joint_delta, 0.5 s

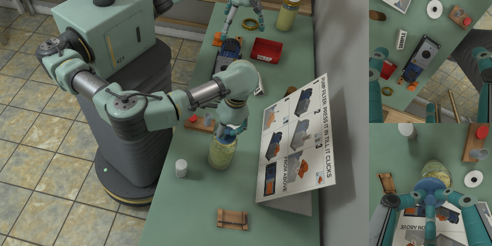R joints 101 10 -91 77 -118 114 120, 538 -4 222, 0 -1 -100, 0 100 -1, 17, tips 0 -17 146, 14 8 146, -14 8 146. L joints 126 56 -88 116 -110 139 -77, 358 279 371, 0 0 -100, 0 -100 0, 142, tips 0 82 147, 71 -41 147, -71 -41 147. Torso joints 405. Base. Camera 726 -457 943, -35 45 -82, 77 64 2

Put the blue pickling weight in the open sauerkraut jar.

R484487502503492487522485t500507497i492496496m510495495 L500500501500501500501500 B500500500
